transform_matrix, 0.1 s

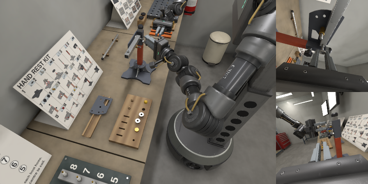R 468 -10 226, 1 100 0, 100 -1 1, 10. L 493 126 269, 84 -53 5, 0 9 100, 20. Base. Camera 295 856 771, 20 -61 -77, -95 -33 1
right matrix: -0.007 1.000 0.007 0.468 -0.004 -0.007 1.000 -0.010 1.000 0.007 0.004 0.226; gripper: 0.010
left matrix: 0.536 0.003 0.844 0.493 0.840 0.094 -0.534 0.126 -0.081 0.996 0.048 0.269; gripper: 0.020
base: 0.000 0.000 0.000

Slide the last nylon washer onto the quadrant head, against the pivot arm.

right matrix: -0.007 1.000 0.007 0.468 -0.003 -0.007 1.000 -0.010 1.000 0.007 0.003 0.226
left matrix: 0.536 0.002 0.844 0.498 0.840 0.094 -0.534 0.126 -0.080 0.996 0.049 0.267; gripper: 0.015
